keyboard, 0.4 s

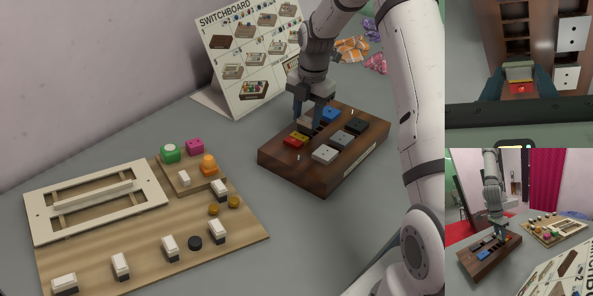R 203 686 975, 0 100 0, 75 0 -66, 44. Base. Camera 788, -1 62 78, 100 1 0

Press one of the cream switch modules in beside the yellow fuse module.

> f3 x12
